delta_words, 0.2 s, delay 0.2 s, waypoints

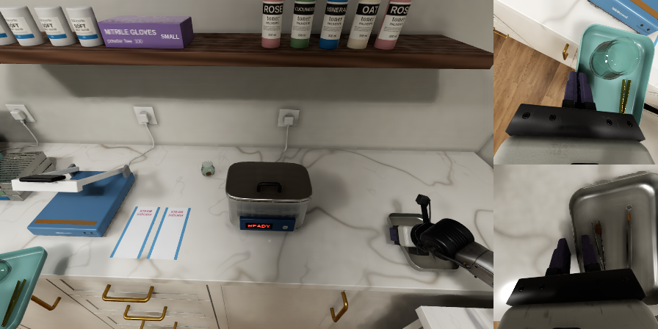R 469 618 386, 3 82 58, 100 0 -4, 22. L -601 518 171, -17 78 60, 96 1 27, 3. Base. Camera 646, 0 65 76, 100 0 0

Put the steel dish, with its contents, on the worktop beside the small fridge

R away 1 close 22 L up 1 tipaway 0 close 3 B500500500
